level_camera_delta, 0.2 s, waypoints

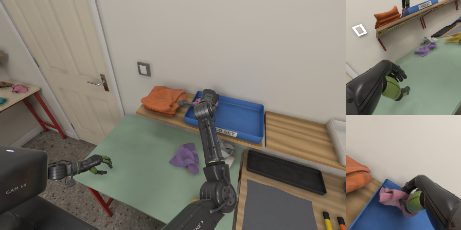R 168 521 683, 15 82 55, 31 -57 76, 6, tips 12 37 123, 22 58 126, 4 59 127, -13 53 123, -28 52 109. L -348 813 474, 46 88 13, -62 42 -67, 22, tips 16 -28 124, 21 -66 125, 4 -65 125, -13 -66 122, -28 -68 109. Base. Camera 923, 0 67 75, 100 0 0

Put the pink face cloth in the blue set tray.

R495513487493500501494t505520492i499486495m500491496r501497499 L500500500500500500499t500501500i500499500m500500500r500500500l500501500 B500500500
